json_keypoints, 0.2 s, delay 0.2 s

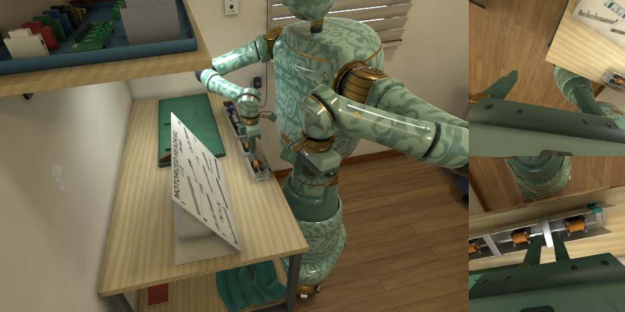R 273 -50 62, -1 0 -100, 15 99 0, 24. L 310 385 247, 0 1 -100, 0 -100 -1, 110. Base. Camera 639 789 735, -26 -75 -61, -93 37 -6
{"right": {"points": [274.9, -50.6, 181.7, 270.2, -71.7, 61.7, 276.6, -28.5, 61.8]}, "left": {"points": [310.3, 383.9, 367.1, 310.3, 319.8, 246.6, 310.4, 449.8, 247.6]}, "base": [0.0, 0.0, 0.000]}

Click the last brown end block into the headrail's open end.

{"right": {"points": [315.8, -136.2, 193.5, 314.0, -158.6, 73.3, 316.3, -111.9, 73.6]}, "left": {"points": [310.3, 383.6, 367.2, 310.4, 319.6, 246.7, 310.4, 449.6, 247.7]}}
